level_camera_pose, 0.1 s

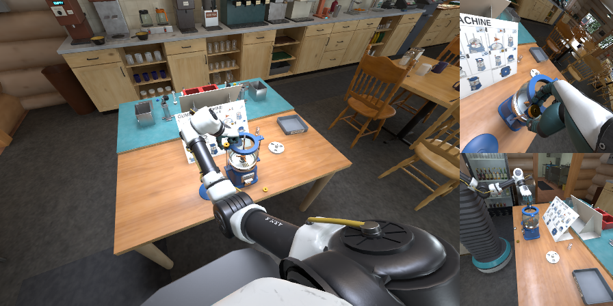R -16 551 546, -1 100 0, 74 1 67, 34, tips 15 22 124, 23 72 126, 6 71 125, -10 40 66, -22 39 59. Base. Head -25 48. Camera 839, 0 74 67, 100 0 0
R496638386499600500574501567034t500500500i500500500m500500500r500500500l500500500 B500500500 E500500

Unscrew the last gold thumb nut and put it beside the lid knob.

R496638387500600500596501526034l501500500 E501500
